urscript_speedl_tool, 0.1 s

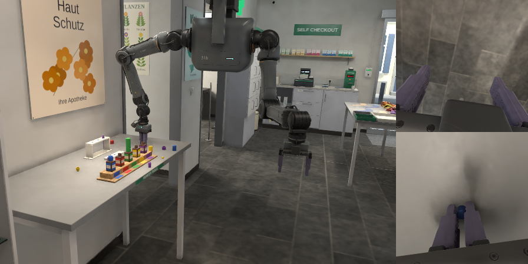R -337 579 2008, 0 100 0, -92 0 39, 14. L 400 448 1217, 0 100 0, -96 0 29, 94. Base. Camera 1473, 1 24 97, 100 -3 0

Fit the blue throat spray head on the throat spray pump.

speedl(in_tool([0.015, -0.006, -0.025, 0.00, 0.00, 0.00]), a=5) # right
rq_move(254) # right
speedl(in_tool([0.000, 0.000, 0.000, 0.00, 0.00, 0.00]), a=5) # left
rq_move(0) # left
set_base([0.000, 0.000, 0.00])
